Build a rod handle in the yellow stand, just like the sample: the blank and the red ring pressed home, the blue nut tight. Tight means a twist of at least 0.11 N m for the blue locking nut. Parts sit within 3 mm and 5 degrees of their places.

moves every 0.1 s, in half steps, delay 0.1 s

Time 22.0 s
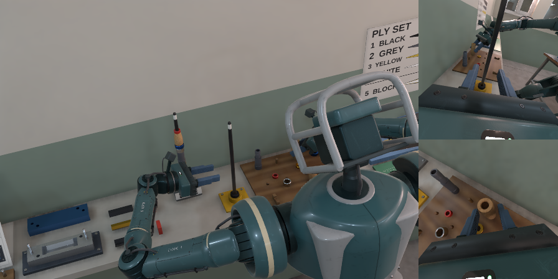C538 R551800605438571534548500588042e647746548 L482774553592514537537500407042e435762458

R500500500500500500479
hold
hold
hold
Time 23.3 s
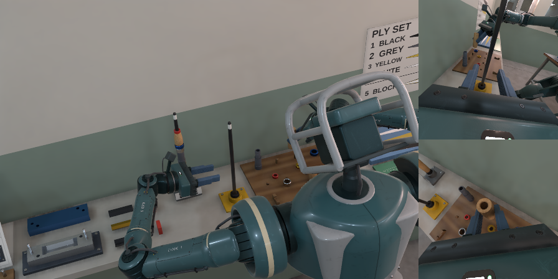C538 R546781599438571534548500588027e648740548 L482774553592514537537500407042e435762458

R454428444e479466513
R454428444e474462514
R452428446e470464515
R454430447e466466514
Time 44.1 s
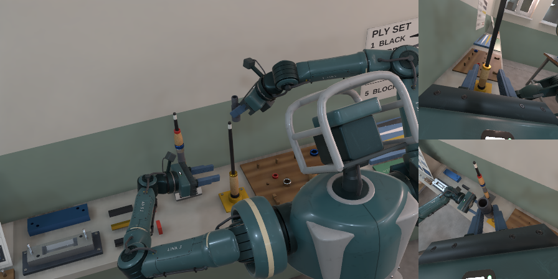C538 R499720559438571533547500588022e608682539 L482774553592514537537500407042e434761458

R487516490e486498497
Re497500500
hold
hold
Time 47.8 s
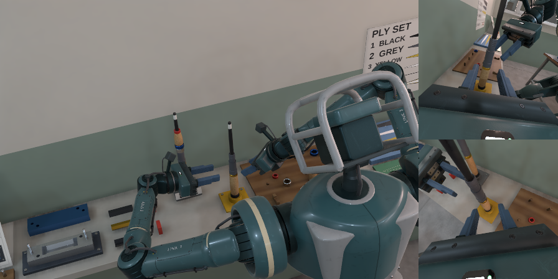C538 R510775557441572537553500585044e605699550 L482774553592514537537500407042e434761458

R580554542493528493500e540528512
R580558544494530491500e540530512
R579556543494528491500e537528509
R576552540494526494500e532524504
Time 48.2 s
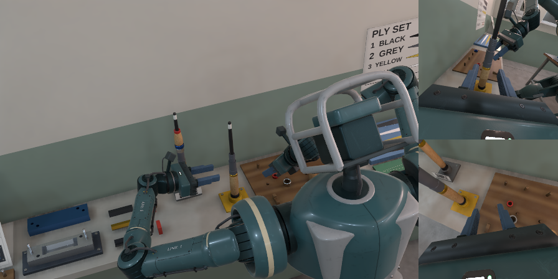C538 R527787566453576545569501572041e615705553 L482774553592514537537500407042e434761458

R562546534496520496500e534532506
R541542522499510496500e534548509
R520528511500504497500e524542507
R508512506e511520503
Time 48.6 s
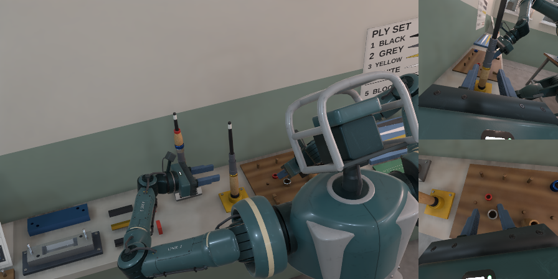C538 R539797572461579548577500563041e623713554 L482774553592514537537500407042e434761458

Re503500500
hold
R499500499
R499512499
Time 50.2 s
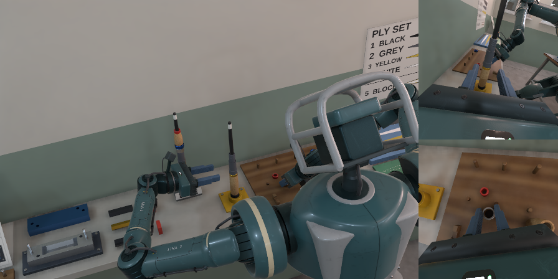C538 R539807573462579548578499563026e622722556 L482774553592514537537500407042e434761458

R500500500500500500494
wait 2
R500476497
R499450493e509462494
R495436469500496500500e506452492
R491432445500492500500e501450490
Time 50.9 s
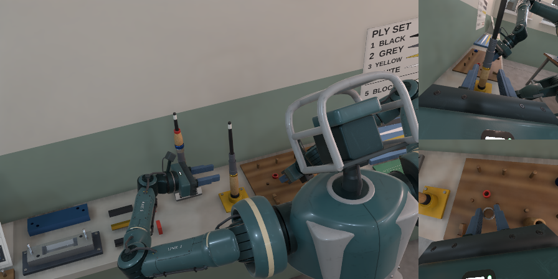C538 R539800571461579548577500563026e623719555 L482774553592514537537500407042e434761458

R484430432500492500500e496450490
R481430432500492500500e487448487
R472424440500490500500e485442484
R464416454500488500500e483440480
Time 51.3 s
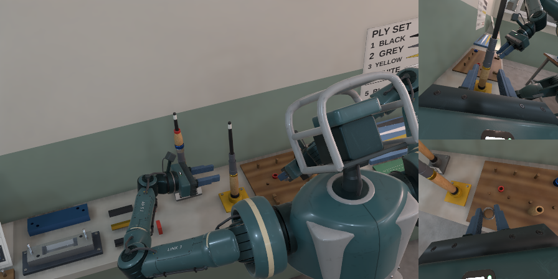C538 R536786559458579546574500568026e622708553 L482774553592514537537500407042e434761458

R458412471499486499500e482440476
R453412481499486499500e485446476
R451410487500488500500e486452477
R451410487501488501500e486458477
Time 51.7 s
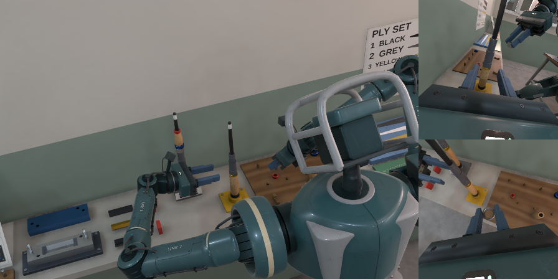C538 R527767551455579541567500574026e618695548 L482774553592514537537500407042e434761458

R451410487500486500500e487464479
R452412488500486500500e485470481
R449412497500488500500e480478486
R448414507499488501500e476486490
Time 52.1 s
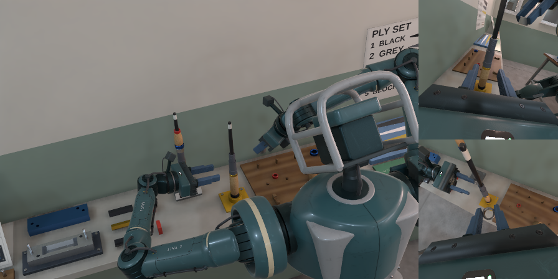C538 R515745547450579536558499581026e615686543 L482774553592514537537500407042e434761458

R446420525499488501500
R445430543501488501500
R444440552501490501500
R447450549501492501500
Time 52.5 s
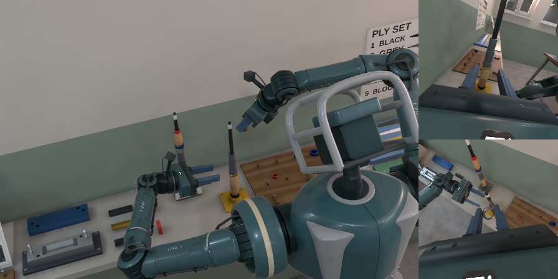C538 R503728554447579531550500586026e608685542 L482774553592514537537500407042e434761458

R456484529
R467512510500498500500
R482516501
hold
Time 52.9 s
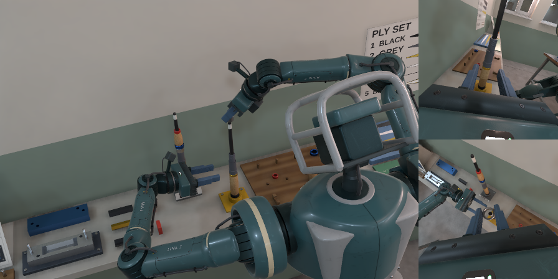C538 R494726559446579529547500588026e599688542 L482774553592514537537500407042e434761458

hold
hold
R501504501
R503510503
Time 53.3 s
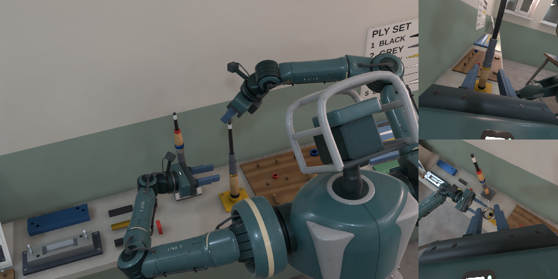C538 R494726559446579529548500588026e598688542 L482774553592514537537500407042e434761458

R501516501
R500520500
R501528499
R501538499
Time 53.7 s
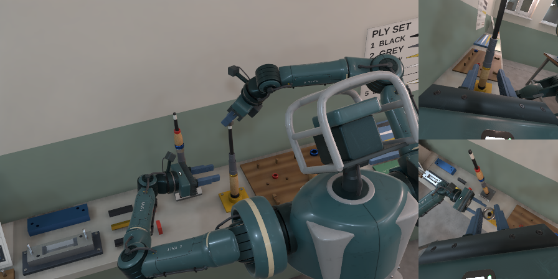C538 R494730559446579529548500588026e599689543 L482774553592514537537500407042e434761458

R500554500
R500568500
R500576500
R500576500e494518508
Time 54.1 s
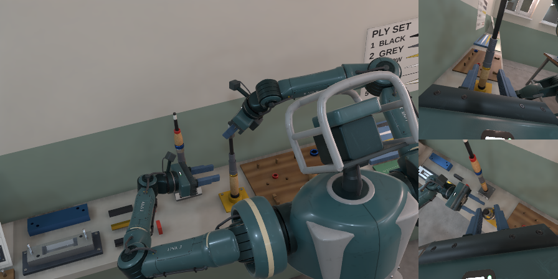C538 R494741559446579529548500588026e599693545 L482774553592514537537500407042e434761458

R500564500e493514507
R501548499
R501536499
R500524500
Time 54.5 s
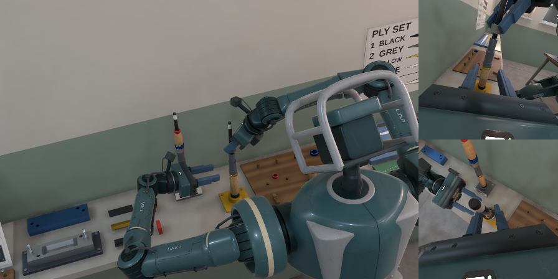C538 R495756559446579529548500588026e597697547 L482774553592514537537500407042e434761458

R500516500
R500516500
R500520500
R500524500
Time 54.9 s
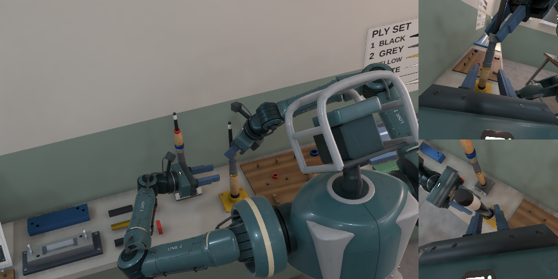C538 R494760559446579529548500588026e597699548 L482774553592514537537500407042e434761458

R500524500
R500522500
R500516500
R500510500
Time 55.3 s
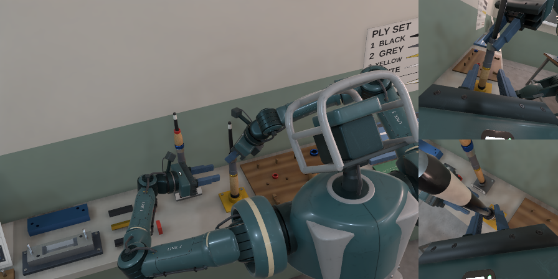C538 R494765559446579529548500588026e596701549 L482774553592514537537500407042e434761458

hold
R501504499500500500500
hold
hold
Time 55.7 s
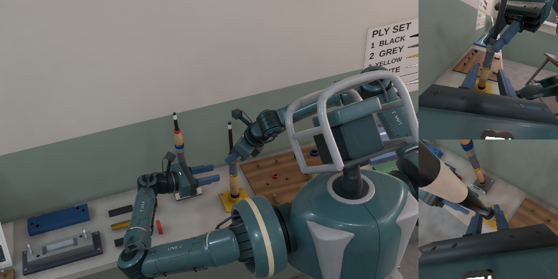C538 R494765559446579529548500588026e596701549 L482774553592514537537500407042e434761458

R500504500500500500515
hold
hold
hold
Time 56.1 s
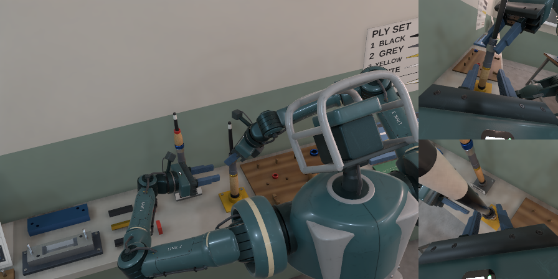C538 R494766559446579529548500588040e596702549 L482774553592514537537500407042e434761458

R504498499
R524496487
R547494479
R568502492e561486502
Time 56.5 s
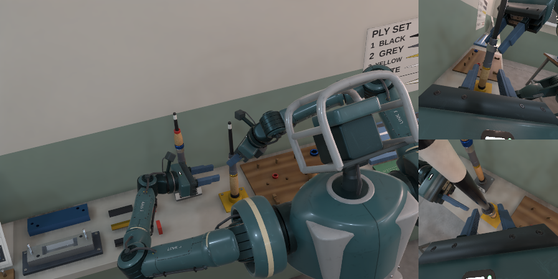C538 R498765557446579530548500588041e598701549 L482774553592514537537500407042e434761458

R579514515501500501505e575496505
R580526539e579514509
R576534554500500503500e576524509
R574538561501500504497e576530506
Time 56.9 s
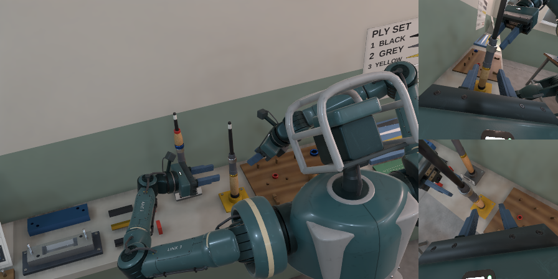C538 R515769563445578530548500588046e613700551 L482774553592514537537500407042e434761458

R573536563e572530502
R573536563503500503500e568530498
R572536561501500504500e564528493
R574536561501500504500e561526491
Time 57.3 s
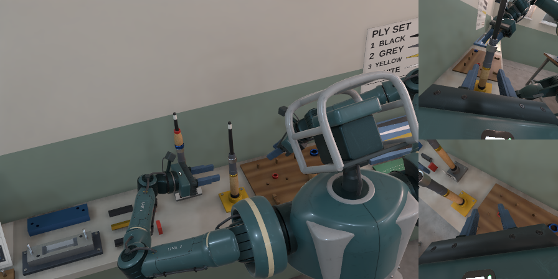C538 R530777577442575531548500588043e629707552 L482774553592514537537500407042e434761458

R573536563503500503500
R573534563503500503500e555536488
R572536561501500504500e554542486
R573536563e544542488
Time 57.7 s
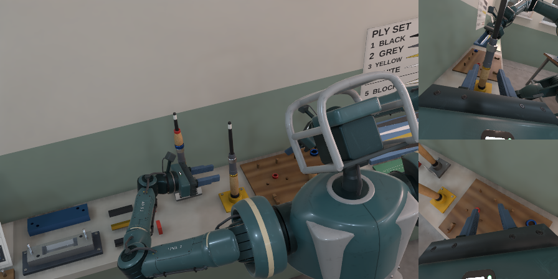C538 R546785591440573532547500588043e642713549 L482774553592514537537500407042e434761458

R572534561503500503500e540538486
R570534560503500503500
R566534556503500503500
R548534540
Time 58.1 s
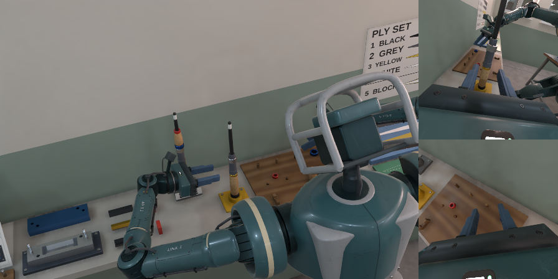C538 R560792603439572533548500588043e651723547 L482774553592514537537500407042e434761458

R528532523
R513518510
R503506503
hold
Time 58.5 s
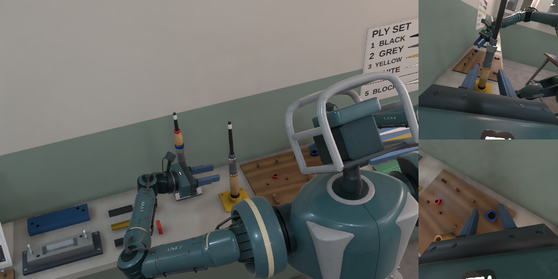C538 R567798609438571534548500588043e654730546 L482774553592514537537500407042e434761458

R500500500
R500502500
R500522503
R501540504
R500540503
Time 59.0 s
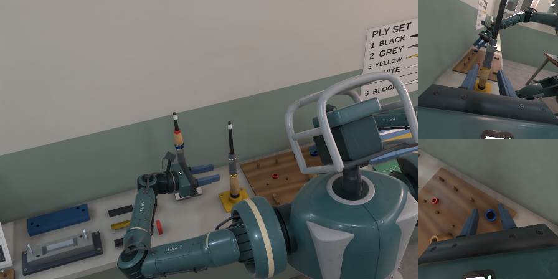C538 R567801609438571534548500588043e653731546 L482774553592514537537500407042e434761458

R499532501
hold
R500506500
hold
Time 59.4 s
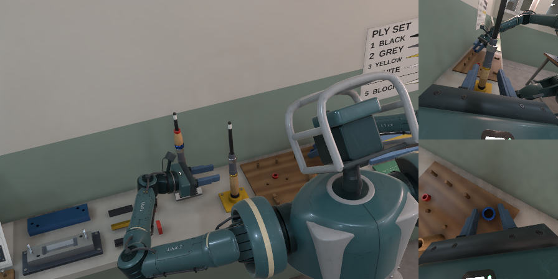C538 R567807609438571534548500588043e652735547 L482774553592514537537500407042e434761458

R501500499500500500479
hold
hold
hold
hold
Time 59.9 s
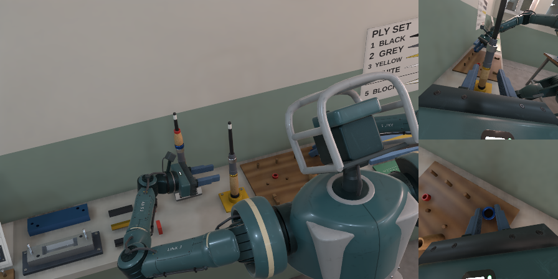C538 R567807609438571534548500588028e652735547 L482774553592514537537500407042e434761458

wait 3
R497474500
R493448496
R475434483
R455430469e486436506
